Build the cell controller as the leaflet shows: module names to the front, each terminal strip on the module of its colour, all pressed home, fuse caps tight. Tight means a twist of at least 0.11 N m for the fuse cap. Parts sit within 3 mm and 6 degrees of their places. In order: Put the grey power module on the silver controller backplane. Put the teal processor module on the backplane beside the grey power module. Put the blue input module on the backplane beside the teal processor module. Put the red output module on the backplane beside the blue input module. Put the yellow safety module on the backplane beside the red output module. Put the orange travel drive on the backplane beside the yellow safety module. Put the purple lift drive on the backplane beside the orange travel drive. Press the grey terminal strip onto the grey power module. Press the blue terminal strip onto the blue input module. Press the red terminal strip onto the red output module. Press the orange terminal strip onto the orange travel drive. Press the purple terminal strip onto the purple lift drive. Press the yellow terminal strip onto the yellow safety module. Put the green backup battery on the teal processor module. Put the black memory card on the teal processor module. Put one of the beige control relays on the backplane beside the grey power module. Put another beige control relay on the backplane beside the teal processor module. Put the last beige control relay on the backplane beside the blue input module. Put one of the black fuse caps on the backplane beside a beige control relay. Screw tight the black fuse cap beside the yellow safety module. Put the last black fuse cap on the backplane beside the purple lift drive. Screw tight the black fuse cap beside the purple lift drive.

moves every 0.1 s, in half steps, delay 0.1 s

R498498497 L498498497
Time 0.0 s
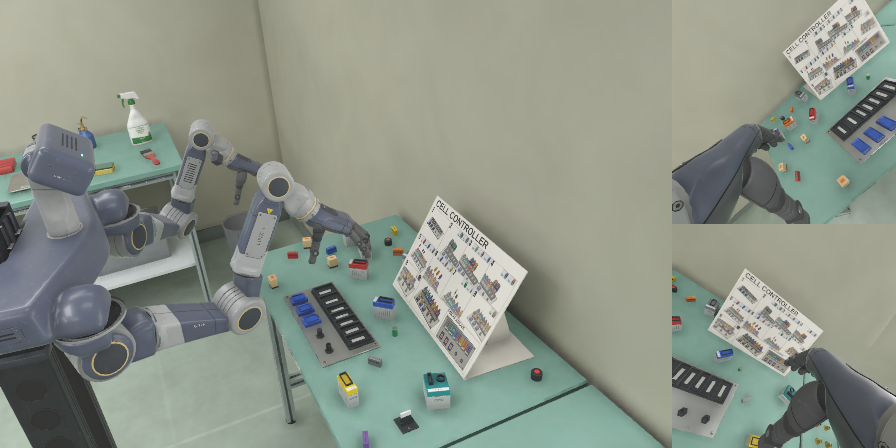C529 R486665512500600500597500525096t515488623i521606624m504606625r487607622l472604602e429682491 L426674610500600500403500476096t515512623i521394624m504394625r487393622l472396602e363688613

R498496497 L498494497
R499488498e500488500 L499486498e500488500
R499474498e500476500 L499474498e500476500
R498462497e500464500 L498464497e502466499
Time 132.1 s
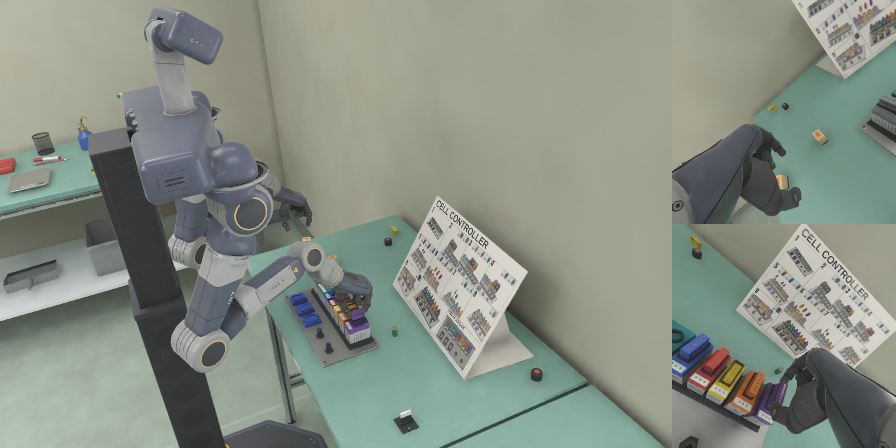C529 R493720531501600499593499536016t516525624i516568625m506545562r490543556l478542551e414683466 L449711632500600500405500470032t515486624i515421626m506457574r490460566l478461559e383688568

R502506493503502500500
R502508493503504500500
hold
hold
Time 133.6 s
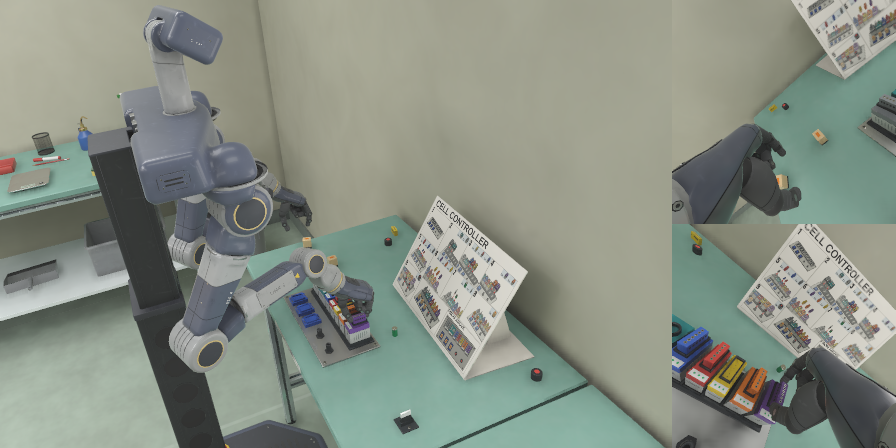C529 R493724530501600500593499537017t516525624i516568625m506545562r490543556l478542551e413683466 L449711632501600500405501470032t515486624i515421626m506457574r490460566l478461559e383688568

hold
R499506498t501510498i501490498 L523502511496488498500
R499502498t500501500i500500501 L547504523490472497500
R499500498t500498500i500501500 L572508534485456493500
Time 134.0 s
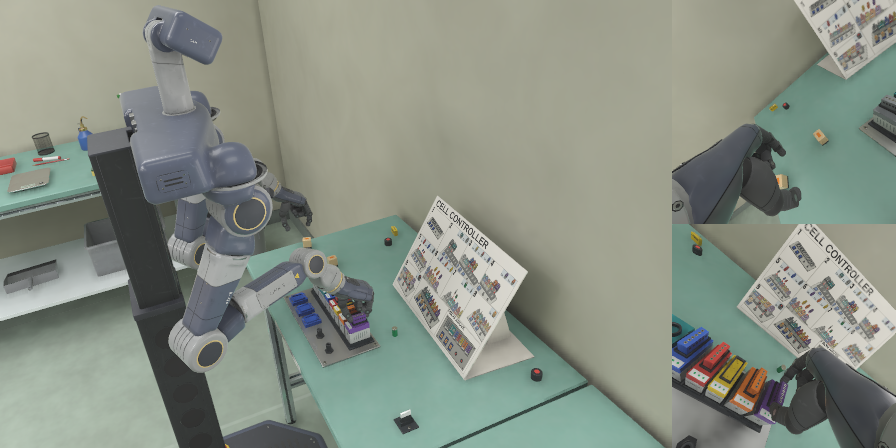C529 R493724530501600500593499537017t516525624i516569625m506545562r490543556l478542551e413683466 L451711633501600499406501466032t515486624i515421626m506457574r490460566l478461559e384688569

R500496497t500497500i500502500 L589512544483446490500
R501476492t500496500i500503500 L596512546486442488500
R507452482t500492500i500508500m500499503r500499502l500499501 L596512546488442487500
R515444457500498500500m500499507r500499504l501498505 L595514544488442484500
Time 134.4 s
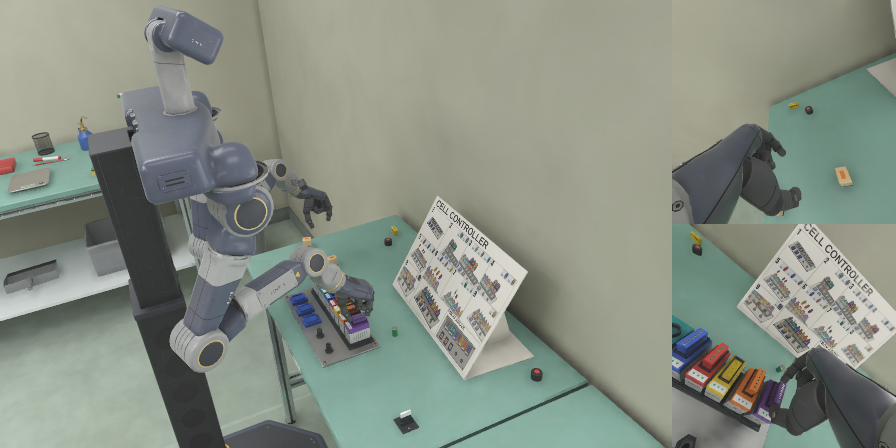C529 R493722530500600499593500537021t516522624i516572625m506545562r490543556l478542551e413683466 L469714641509599489425500434032t515486624i515421626m506457574r490460566l478461559e396691577

R525450429500494500500t499495500i499505500m500498507l500499504 L595516544490442483500
R531462410500492500500m500500506r500499506l501498504 L595518542491442482500
R533474403501494502500m500500505r500499505l500499504 L595522542493442480500
R535486402501494502500r500499504l501500504 L594526540497440480500
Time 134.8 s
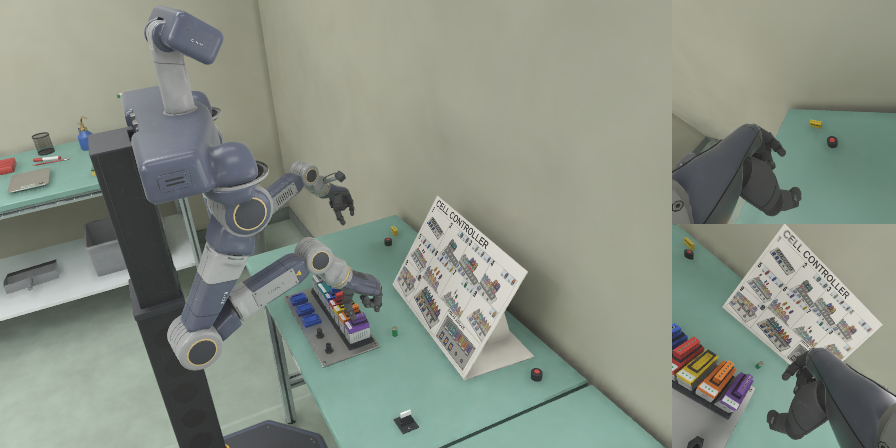C529 R499712516501600499592500540031t515515624i515579625m506543570r490541561l478540555e410682467 L491718651526596488459499409032t515486624i515421626m506457574r490460566l478461559e410691584

R536492404502494499500r500500502 L593530538499440478500
R533498406500494500500m500500501r500500502 L590532538499442478500
R530504413500494500500l500500501 L585534537501444482500
R526506431500494500500 L567532527504458485500
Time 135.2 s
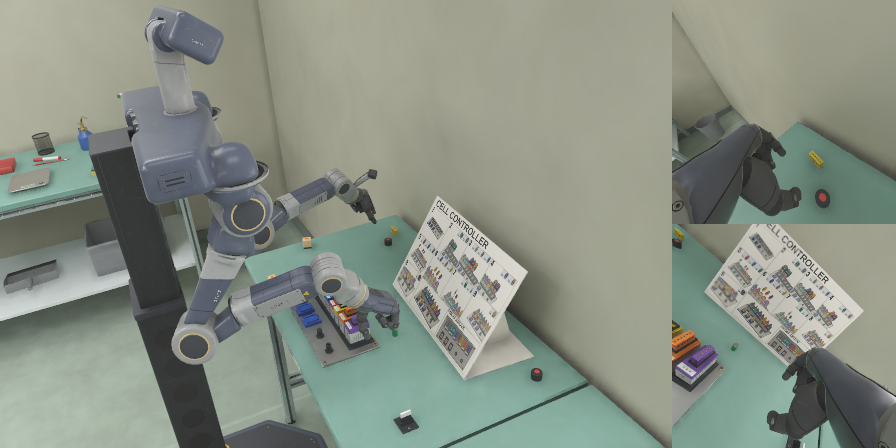C529 R506710496500600500590500544032t515515624i515579625m506543573r490541565l479539559e412684473 L512724661543590500502499400032t515486624i515421626m506457574r490460566l478461559e426688588

R519508449 L547526517503474490500
R507504472 L522514509
R498500491 L505502504500496497500
L496500501
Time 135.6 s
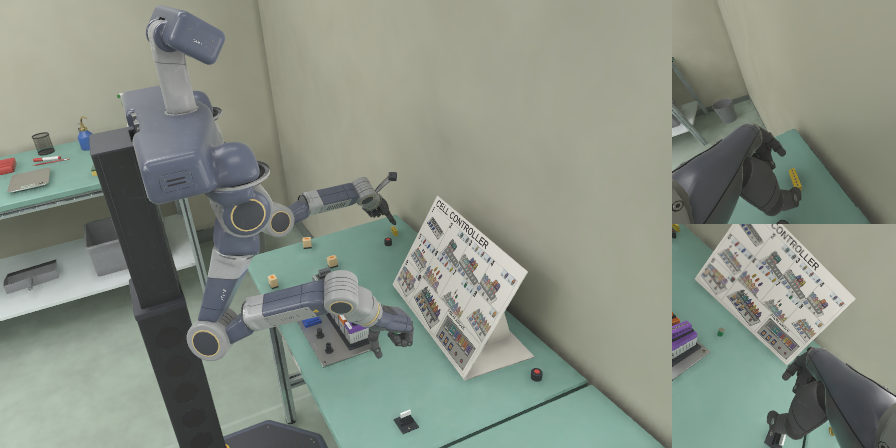C529 R511711484500600501589500546032t515515624i515579625m506543574r490541566l479539560e418687478 L524729666549587512524500403032t515486624i515421626m506457574r490460566l478461559e439682591

hold
hold
hold
hold
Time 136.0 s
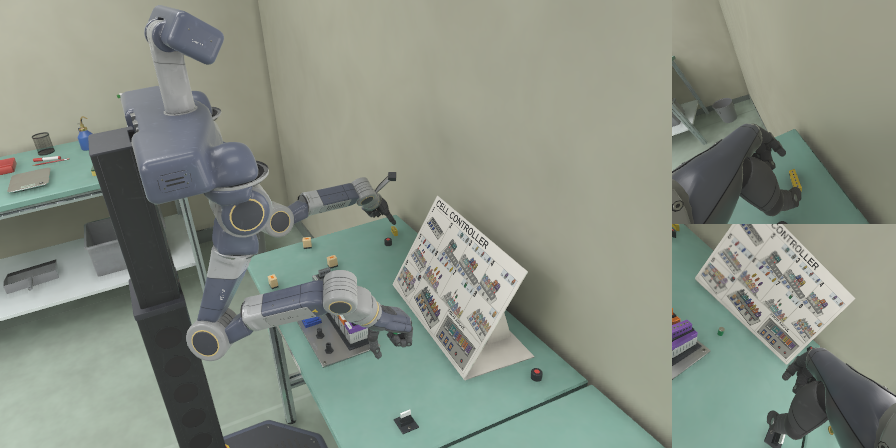C529 R511711484500600500589500546032t515515624i515579625m506543574r490541566l479539560e418687478 L524729666549586512524500403032t515486624i515421626m506457574r490460566l478461559e438682591

hold
L496498498
hold
L497498500
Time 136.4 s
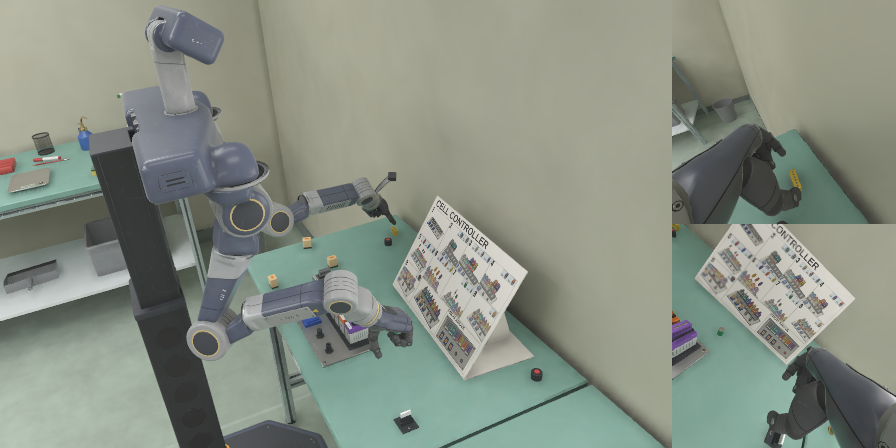C529 R511711484500600500589500546032t515515624i515579625m506543574r490541566l479539560e418687478 L524729666549586512524500403032t515486624i515421626m506457574r490460566l478461559e438682591

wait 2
L504522499501500502500
L510546500
L510552503
L508544504
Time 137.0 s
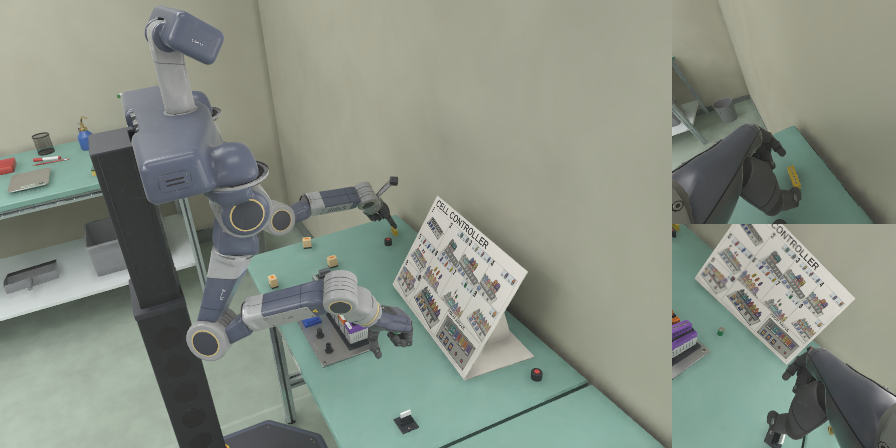C529 R511711484500600500589500546032t515515624i515579625m506543574r490541566l479539560e418687478 L525734666548587512524500403032t515486624i515421626m506457574r490460566l478461559e440681592

L503526500
L499508498
hold
hold
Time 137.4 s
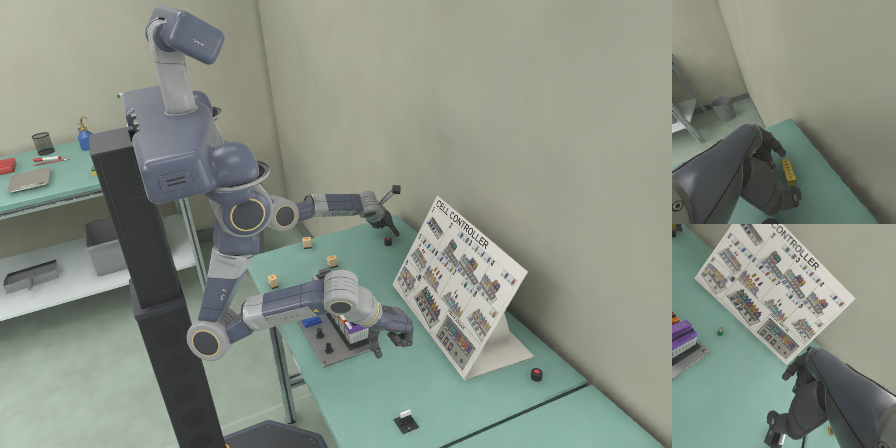C529 R511711484500600500589500546032t515515624i515579625m506543574r490541566l479539560e418687478 L526741666548587512524500403032t515486624i515421626m506457574r490460566l478461559e442680594

hold
Lt500496501i500505500
Lt500488501i500512500
Lt500488500i500513499
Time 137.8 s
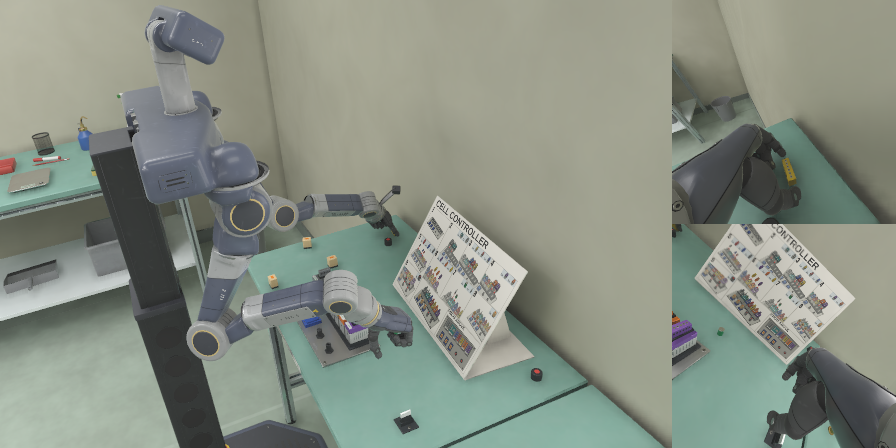C529 R511711484500600500589500546032t515515624i515579625m506543574r490541566l479539560e418687478 L526741666548587512524500403025t515482625i515426626m506457574r490460566l478461559e442680594

Lt500490500i500507500
Lt500500499
Lt501493498i502510498m500500499r500500499l501500499
Lt501485496i503519495m500500497r500500497l501500497
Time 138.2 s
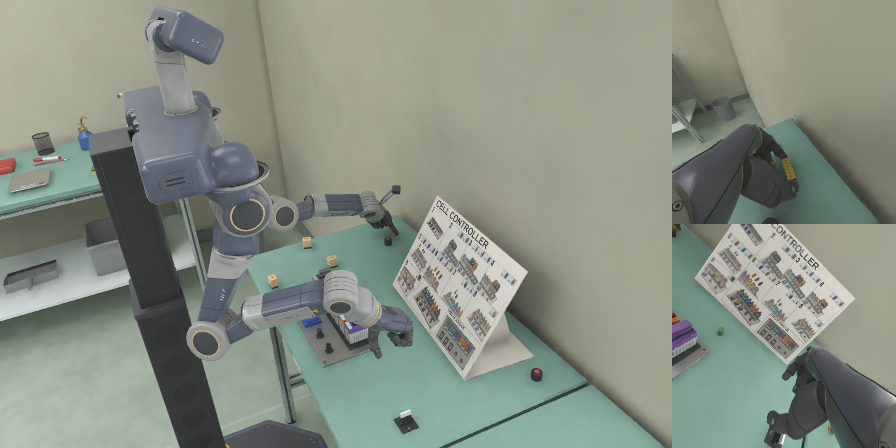C529 R511711484500600500589500546032t515515624i515579625m506543574r490541566l479539560e418687478 L526741666548587512524500403018t515477624i515431626m506457573r490460566l479461559e442680594

Lt502478494i504522493m500500497
Li503521493m500500497r500500497l501500497
Lt502477494i502521493m500500497r500500497l501500498
Lm500500497l500500498
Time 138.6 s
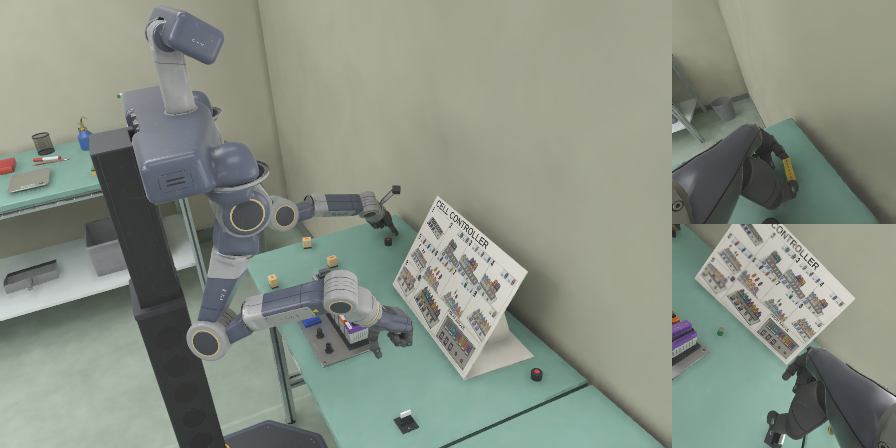C529 R511711484500600500589500546032t515515624i515579625m506543574r490541566l479539560e418687478 L526741666548587512524500403016t515476624i516433625m506457569r490460562l479461556e442680594

Lm500500497r500500497l500500498
hold
L499494498m500500497r500499497l500499498
L496476495
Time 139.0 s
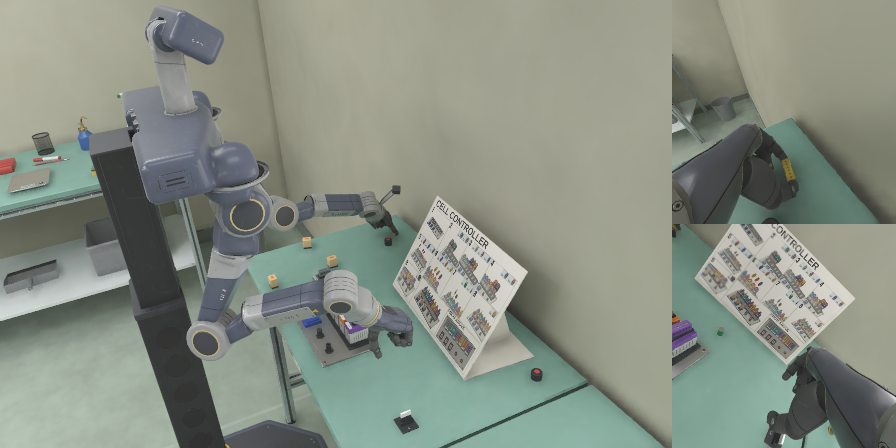C529 R511711484500600500589500546032t515515624i515579625m506543574r490541566l479539560e418687478 L526741666548587512524500403016t515476624i515433625m506457566r490460559l479460553e442680594

L493456488
L485442463500506500500m500499498r500499499l500499499
L478436439500516500500
L471440424500526500500
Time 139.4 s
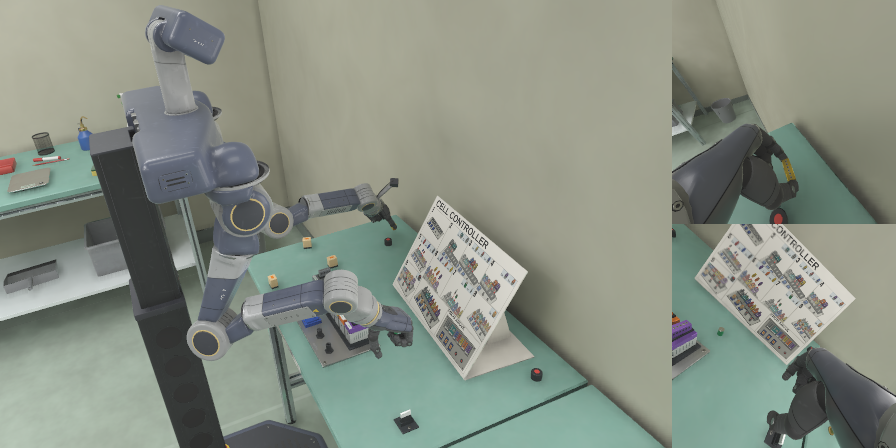C529 R511711484500600500589500546032t515515624i515579625m506543574r490541566l479539560e418687478 L524729658549587510519500402017t515476624i515433625m507456563r490459557l478459552e434684588

L468446417500534500500m500499499r500499499l500499499
L466456411500538500500
L466462406500538500500
L466466403498538501500r499499499
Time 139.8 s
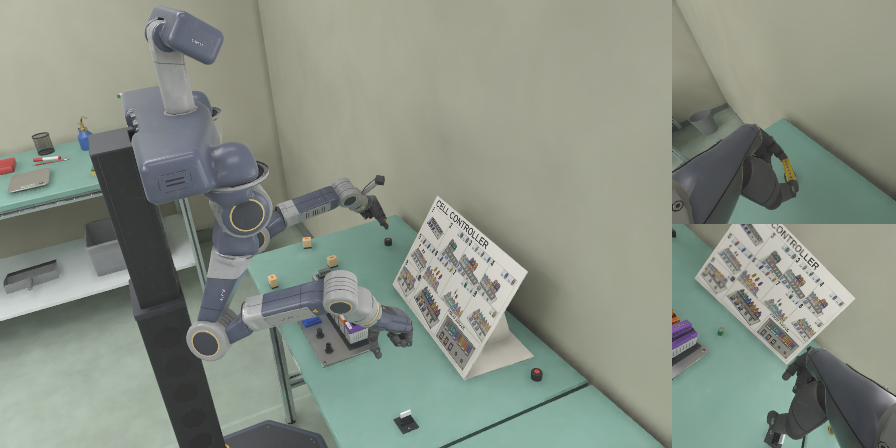C529 R511711484500600500589500546032t515515624i515579625m506543574r490541566l479539560e418687478 L516719639550587497493501400017t515476624i515433625m506455562r490458556l478458551e417690583

L466468403498538501500
L465472402500536500500
L465478399500536500500
L465482399500538500500
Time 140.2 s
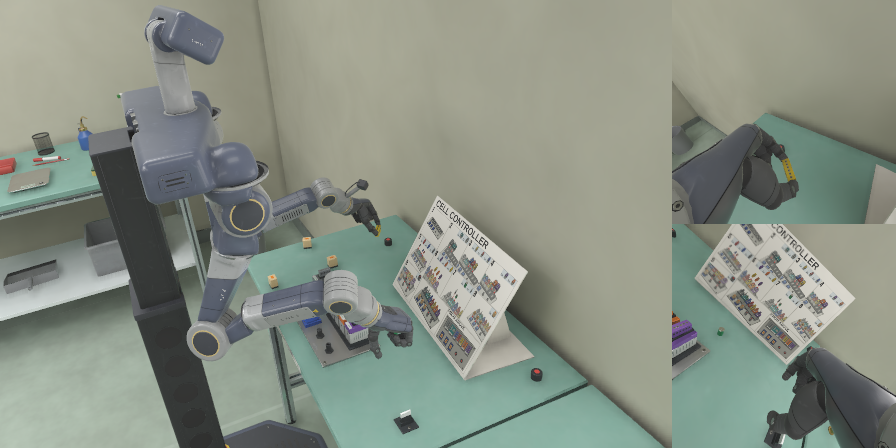C529 R511711484500600500589500546032t515515624i515579625m506543574r490541566l479539560e418687478 L509713617547587484466501406017t515476624i515433625m506455562r490457556l478458551e402692581

L464484400500536500500
L464484400498536501500
L465486402498536501500
L465490402500536500500
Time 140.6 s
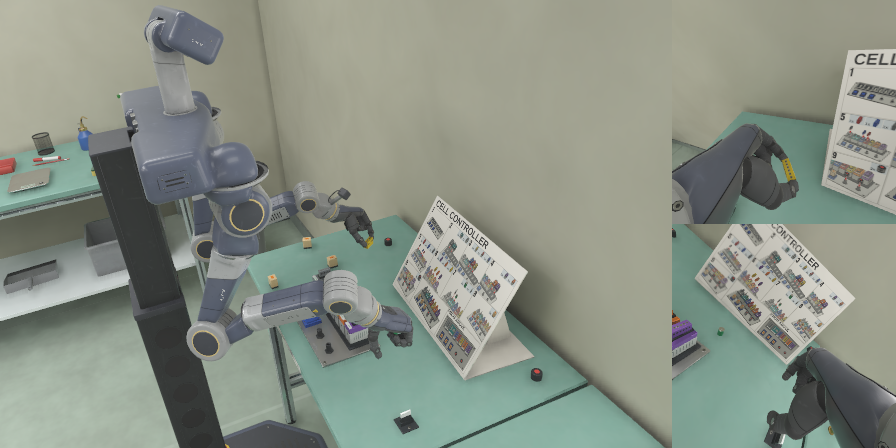C529 R511711484500600500589500546032t515515624i515579625m506543574r490541566l479539560e418687478 L501710595541587472443501418017t515476624i515433625m506455562r490457556l478458551e390691582

L465494399500538500500
L464498397500538500500
L465502399500536500500
L465508402498536501500
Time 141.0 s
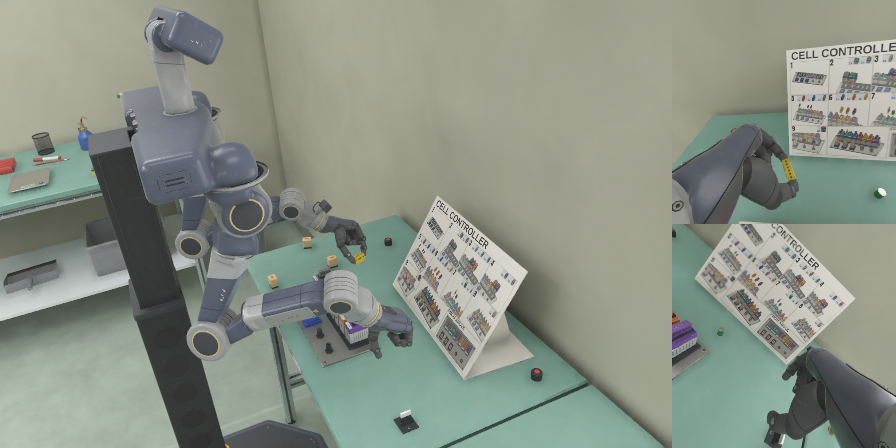C529 R511711484500600500589500546032t515515624i515579625m506543574r490541566l479539560e418687478 L493709573532587463422501437017t515476624i515433625m506455562r490457556l478458551e381689585

L467514405498538501500
L470524413499532498500
L473536423500522500500e488494521
L480542445500512500500e495496516
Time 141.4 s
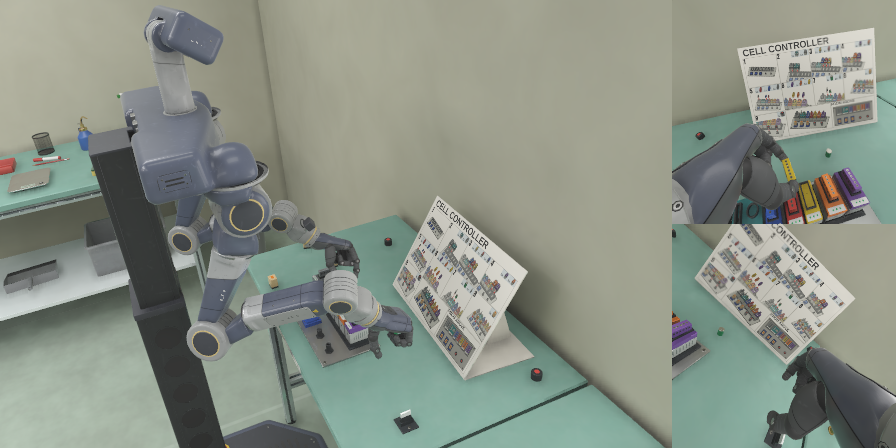C529 R511711484500600500589500546032t515515624i515579625m506543574r490541566l479539560e418687478 L487714553522587457410501456017t515476624i515433625m506455562r490457556l478458551e378687589

L489542468
L495526486
hold
hold
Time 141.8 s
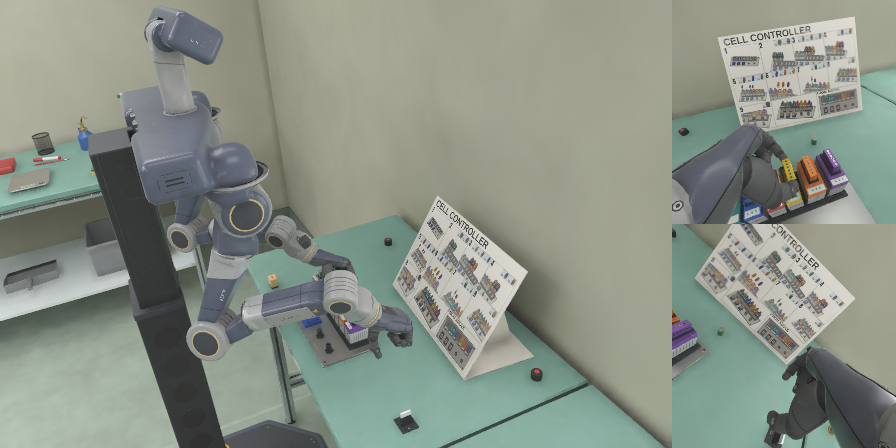C529 R511711484500600500589500546032t515515624i515579625m506543574r490541566l479539560e418687478 L485720549521587456409501458017t515476624i515433625m506455562r490457556l478458551e378687590

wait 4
L500500503
hold
hold
hold
L498502504503506500500
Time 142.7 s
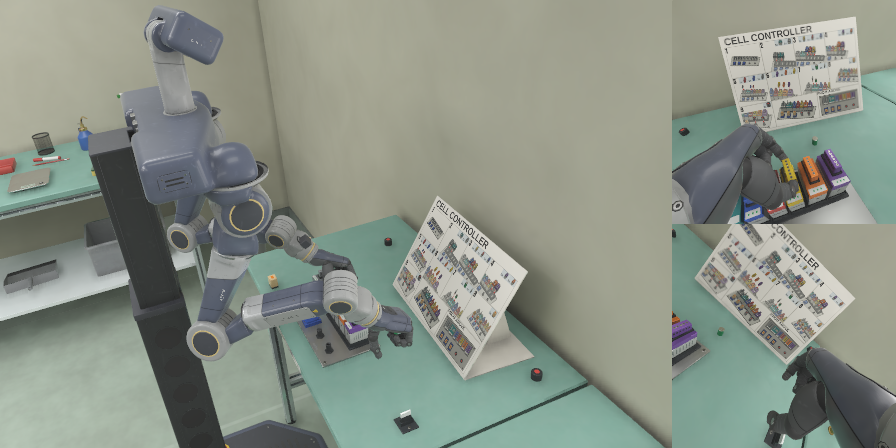C529 R511711484500600500589500546032t515515624i515579625m506543574r490541566l479539560e418687478 L485720549521587456409501458017t515476624i515433625m506455562r490457556l478458551e377687590

L498506507504510502500
L498506504504506502500
hold
hold
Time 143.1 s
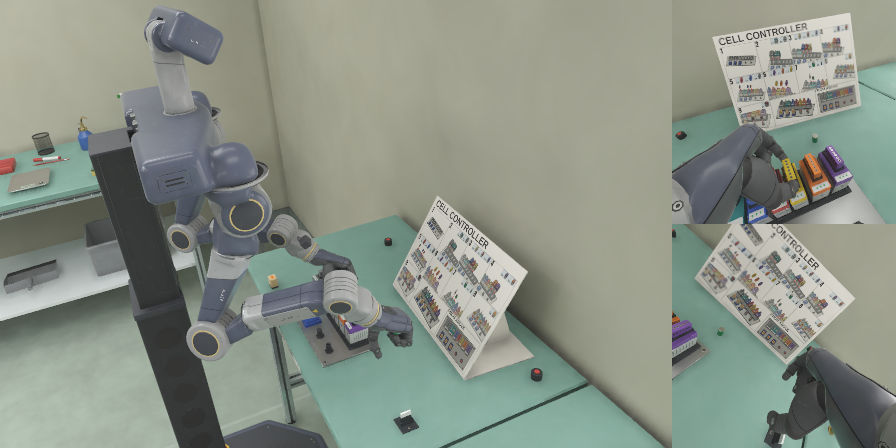C529 R511711484500600500589500546032t515515624i515579625m506543574r490541566l479539560e418687478 L485721550518589458408501462017t515476624i515433625m506455562r490457556l478458551e378687590

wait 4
L497500500
hold
L497500500
hold
hold
L497500500500502500500
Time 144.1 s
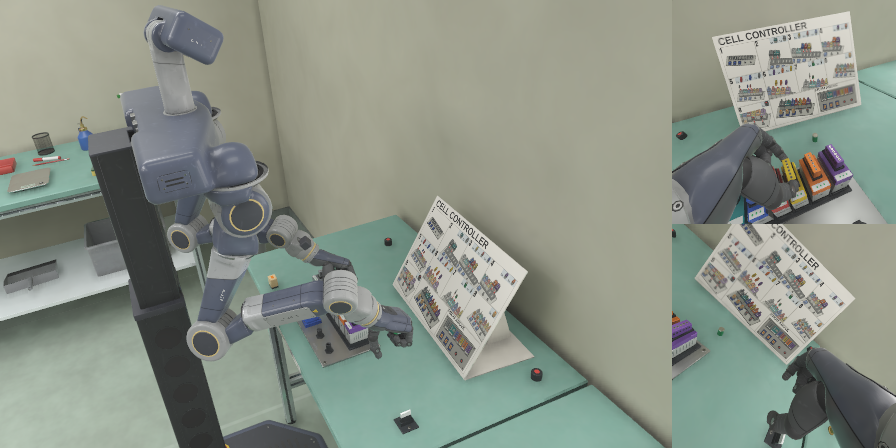C529 R511711484500600500589500546032t515515624i515579625m506543574r490541566l479539560e418687478 L485722550518589458408501462017t515476624i515433625m506455562r490457556l478458551e378687590

hold
L499504498
L499508498
L497510500
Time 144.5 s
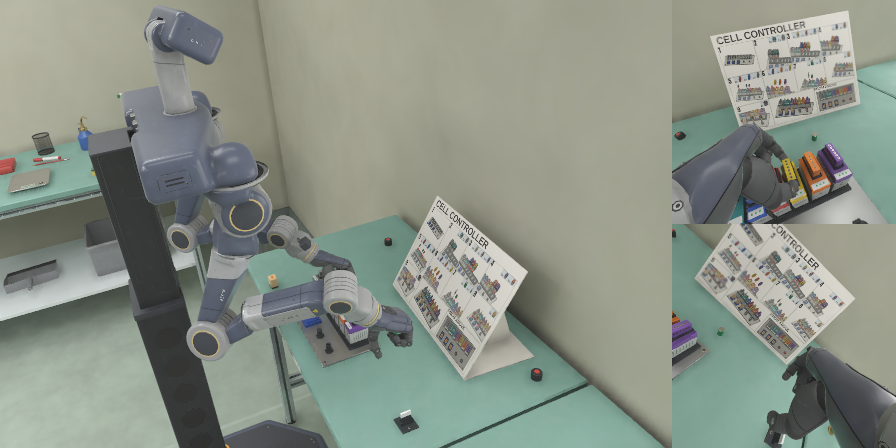C529 R511711484500600500589500546032t515515624i515579625m506543574r490541566l479539560e418687478 L485723550518589457407501463017t515476624i515433625m506455562r490457556l478458551e378687590

L497512500
L497516500
L497514500
L496512501501500502500
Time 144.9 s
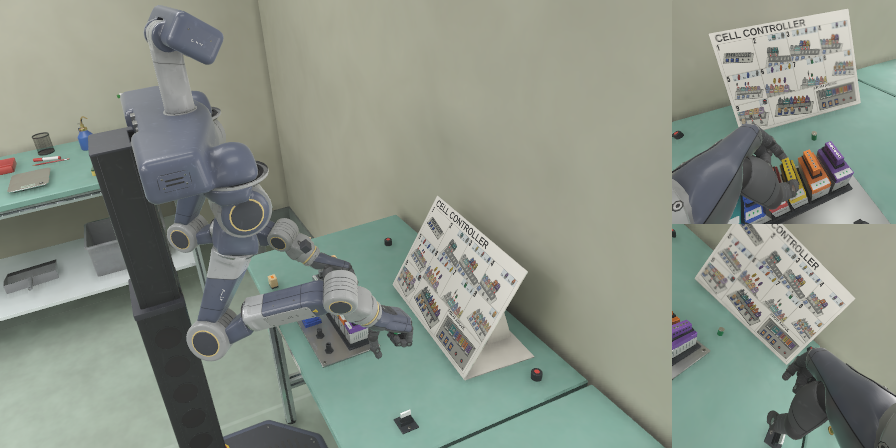C529 R511711484500600500589500546032t515515624i515579625m506543574r490541566l479539560e418687478 L485724550519588457407502463017t516476624i515433625m506455562r490457556l478458551e377687590

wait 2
L496508501t500489497i502511497
L496504501t500499500i500500501
L496502501t500502500i500499500
L497496500t500503500i500498500
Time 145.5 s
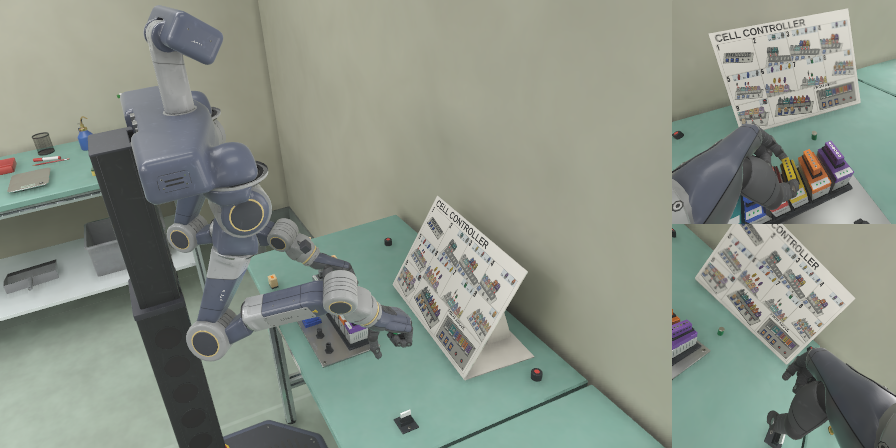C529 R511711484500600500589500546032t515515624i515579625m506543574r490541566l479539560e418687478 L485724550518589458407501463019t516476624i515431626m506455562r490457556l478458551e377687590

L503472498503500500500t500504500i500497499
L516448491506500501500t500507500i500493499m500501503r500501502l500501501
L542446476515504507500t499507500i500491500m500501506r501503503l501502505
L570460463527510513500i500494500r500502506l500501503
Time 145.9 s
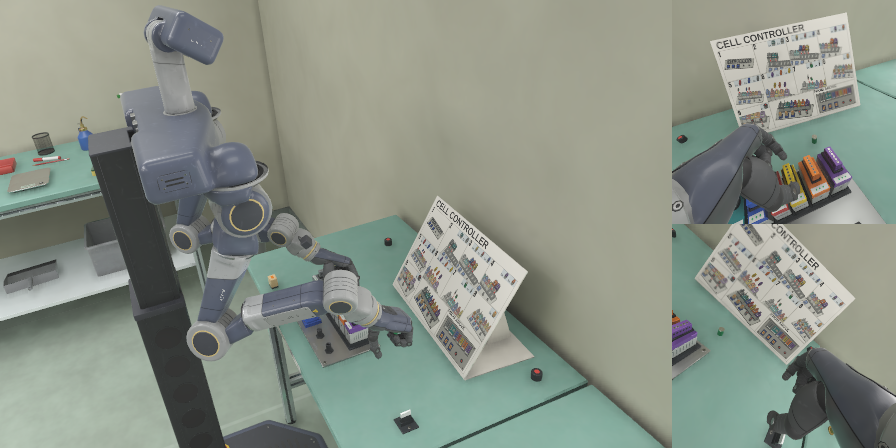C529 R511711484500600500589500546032t515515624i515579625m506543574r490541566l479539560e418687478 L487717549517590461407501463027t516482624i515425625m506456564r490458557l478459552e386690588

L588488455535512514500m500500506r500501504l501501505
L593514451537510513500m500500506r500500503l501501504
L583538454534508509500r500500502
L569552462532510509500m500500503r500500502l500501502
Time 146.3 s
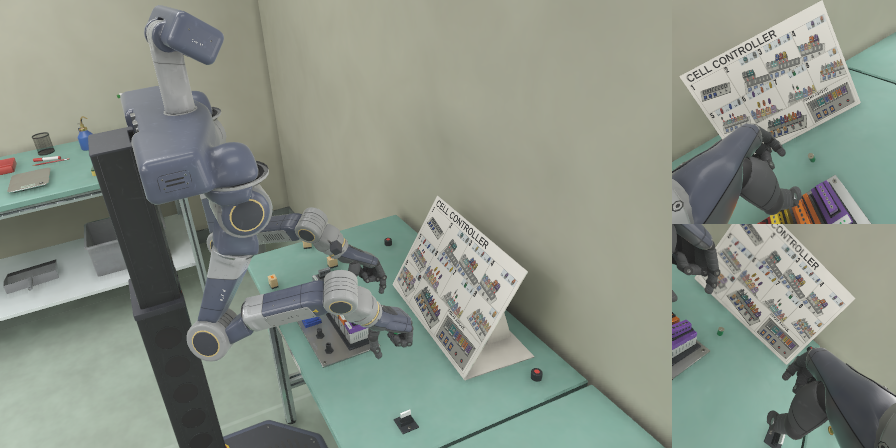C529 R511711484500600500589500546032t515515624i515579625m506543574r490541566l479539560e418687478 L506717540505599484404500471032t515485624i515421625m506456572r490460562l479461557e416690579

L545556474525508507500r500500502l500500502
L527548485515504504500r500500502
L511528494506502501500r500500502
L502508499
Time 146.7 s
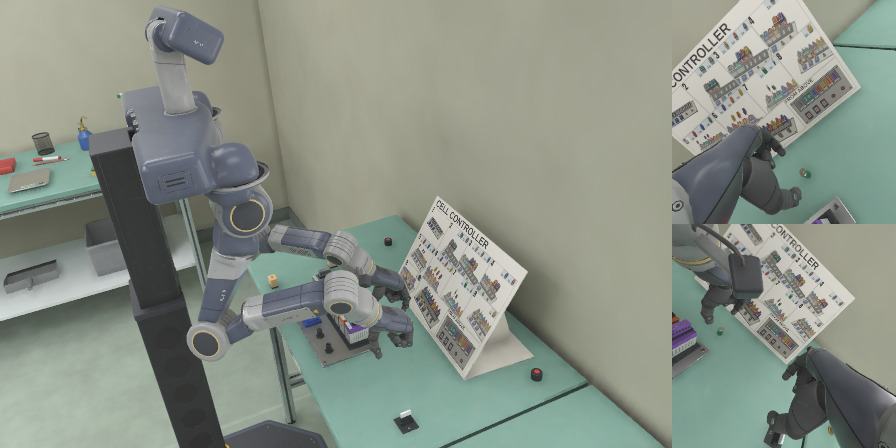C529 R511711484500600500589500546032t515515624i515579625m506543574r490541566l479539560e418687478 L515728535500600500403500475032t515486624i515421625m506456574r490460565l478461560e426688574

L497500500
hold
hold
hold
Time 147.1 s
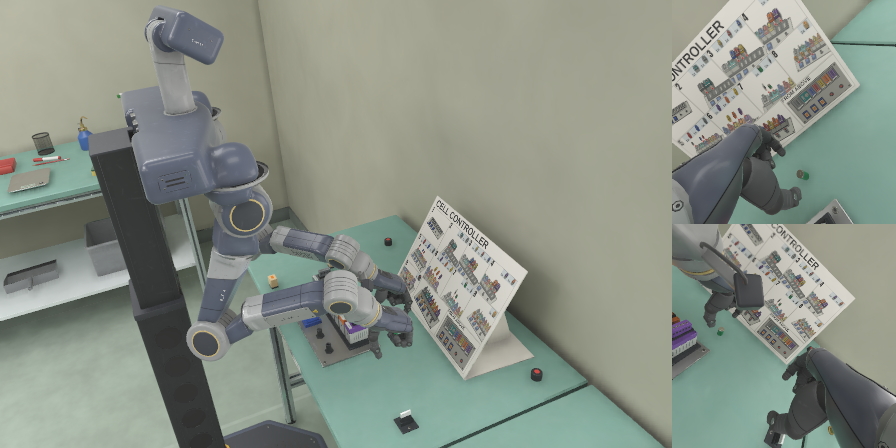C529 R511711484500600500589500546032t515515624i515579625m506543574r490541566l479539560e418687478 L515729535500600500403500475032t515486624i515421625m506456574r490460566l478461560e425688574

L500522500502500499500t500495500i500505500
L500546500
L499554498t500495500i501505500
L497546500t500496500i501505500
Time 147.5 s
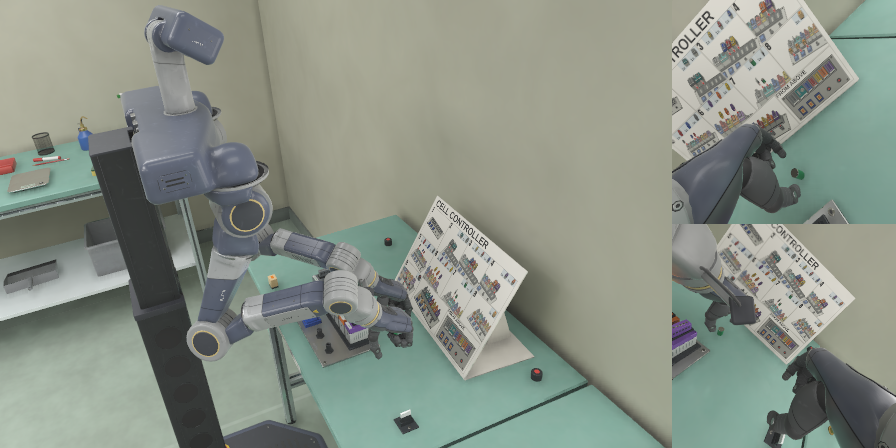C529 R511711484500600500589500546032t515515624i515579625m506543574r490541566l479539560e418687478 L516735535500600501403500475026t515482624i515425625m507456574r490460566l478461560e425688574

L497526502t500496500i500505500
L497508502t500496500
L498500501t500498500
Lt500491498i501509498m500500498r500500499l500500498
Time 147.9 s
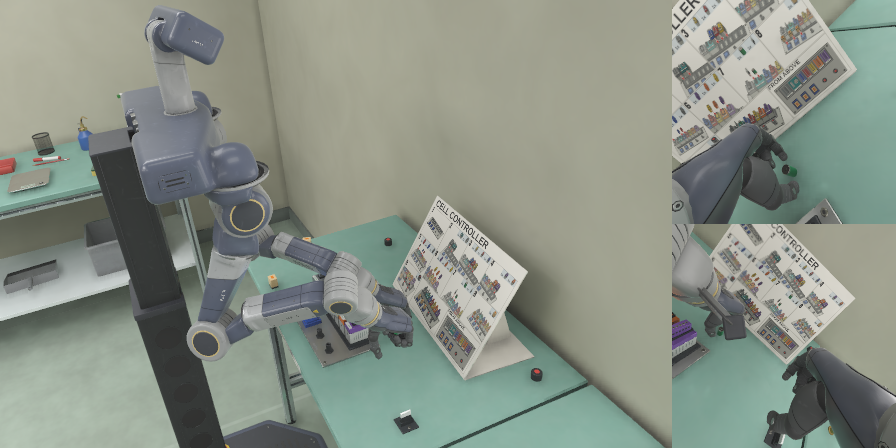C529 R511711484500600500589500546032t515515624i515579625m506543574r490541566l479539560e418687478 L516740535500600500403500475019t515477624i515430625m507456574r490460566l478461560e425688574

Lt500497499i501504499m499500500r500499500l501500500
Lt500491498i501509498m500500498r500499498l501500498
Lt499504501i499495501m500500501r500500501l500500501
hold
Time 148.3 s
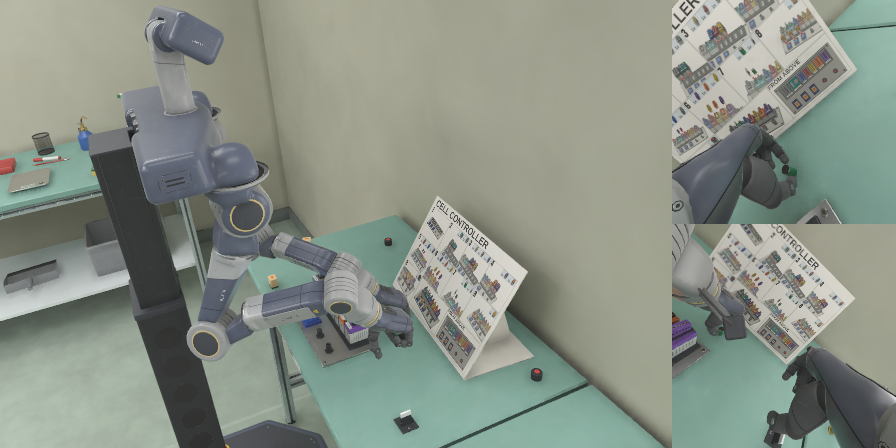C529 R511711484500600500589500546032t515515624i515579625m506543574r490541566l479539560e418687478 L516740535500600500403500475008t515470623i516437624m506456573r490459565l479461558e425688574

Lt500505501m500500502
hold
Lt501495500i500504500
Lt500495500i500504500
Li500504500
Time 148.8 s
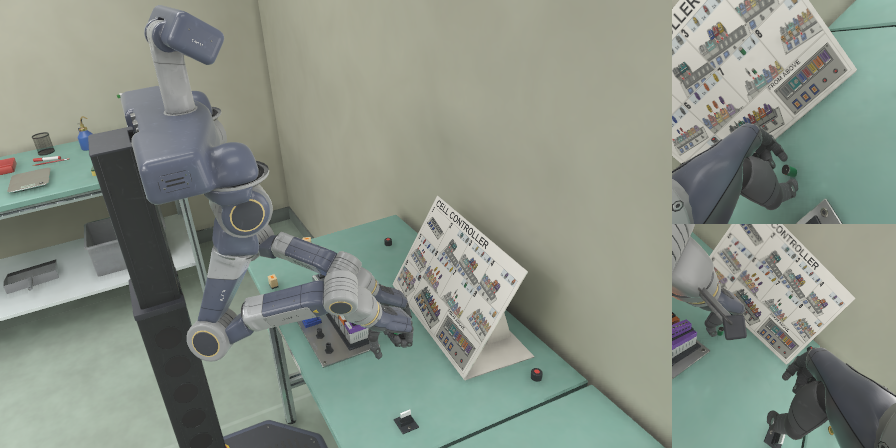C529 R511711484500600500589500546032t515515624i515579625m506543574r490541566l479539560e418687478 L516740535500600500403500475014t515473624i515433625m506456574r490460566l478461560e425688574

Lt500496500i500504500
Li500504500
Lt500497500i500504500
Lt499497500i500504500
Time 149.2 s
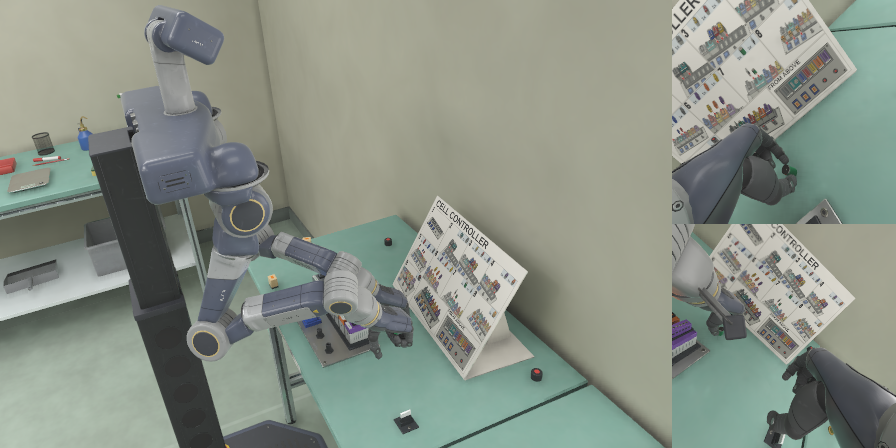C529 R511711484500600500589500546032t515515624i515579625m506543574r490541566l479539560e418687478 L516740535500600500403500475006t515468624i515437625m506456574r490460566l478461560e425688574

Lt499497500i500504500
Lt500496500i501505500
Lt501498499i501503499
Lt501492497i501508497m500500498r500500498l501500498
